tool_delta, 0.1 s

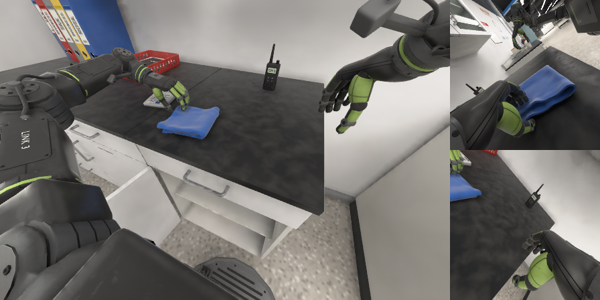R 235 180 282, -1 100 1, 5 -1 100, 62, tips 15 8 124, 21 85 126, 4 85 125, -13 86 122, -27 88 109. L -177 289 503, 38 92 -11, -89 39 24, 39, tips 15 -20 124, 21 -74 125, 4 -74 125, -13 -75 122, -28 -77 109. Camera 1195, 0 71 70, 100 0 0

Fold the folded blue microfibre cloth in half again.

R500500500t500500500i500500500m500500500r500500500l500500500 L501494503500500500500t500500500i500500500m500500500r500500500l500500500
